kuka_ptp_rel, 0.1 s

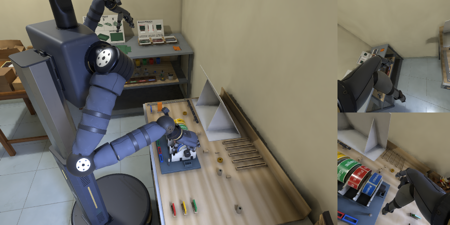R joints -49 11 35 136 25 -58 27, 247 -418 160, 9 12 -99, 80 -60 -1, 72, tips 15 -12 123, 15 106 124, 6 44 74, -10 40 66, -21 39 60. L joints 53 39 -13 115 46 -116 27, 528 295 481, 0 0 -100, -100 0 0, 96, tips 15 12 123, 21 -106 124, 4 -106 125, -13 -107 122, -28 -104 102. Torso joints 845. Base. Camera -305 -808 891, 58 53 -62, 67 -75 -1

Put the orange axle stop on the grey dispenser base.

R: PTP_REL {A1 0.62, A2 0.27, A3 -2.28, A4 0.31, A5 -2.66, A6 -0.31, A7 1.98}
R: GRIP(65.0)
R: SET_thumb({thumb_x -0.1, thumb_y 4.8, thumb_z 1.5})
R: SET_index({index_x 0.1, index_y -12.2, index_z 2.1})
L: PTP_REL {A1 -0.66, A2 0.10, A3 0.09, A4 0.20, A5 -0.16, A6 0.43, A7 -0.03}
SET_torso({t1 3.5})
